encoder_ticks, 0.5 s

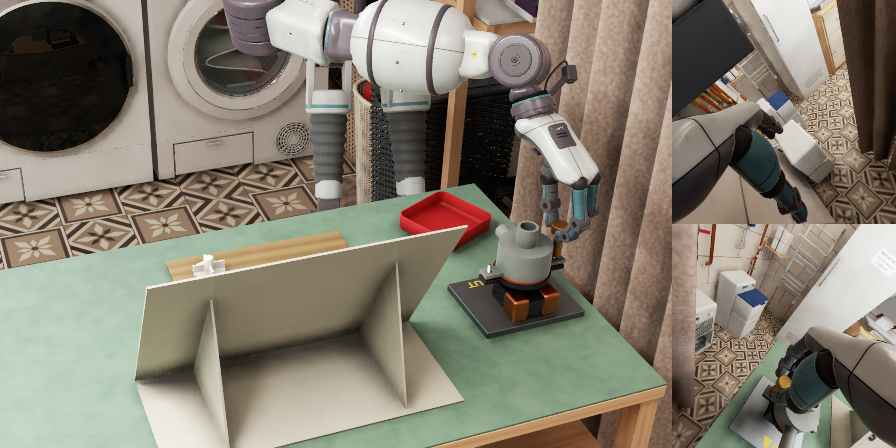R joints 93 12 -80 74 49 -65 44, 849 157 140, 0 -1 -100, 93 38 0, 18, tips 23 39 153, 34 77 155, 9 77 154. L joints 35 46 37 87 49 -95 -27, 572 775 199, 0 0 -100, -100 0 0, 119, tips 21 13 152, 30 -130 154, 6 -130 154. Torso joints 514. Camera 2231 -368 1035, -84 11 -53, 12 99 2
3103,2180,1139,2893,2600,1314,2546,18,23,39,153,34,77,155,9,77,154,2441,2573,2467,3037,2605,966,1740,119,21,13,152,30,-130,154,6,-130,154,514

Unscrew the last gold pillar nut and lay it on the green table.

3112,2178,1162,2764,2995,1415,1855,0,21,62,145,32,62,150,8,67,150,2440,2572,2467,3037,2604,966,1739,119,21,13,152,30,-130,154,6,-130,154,515
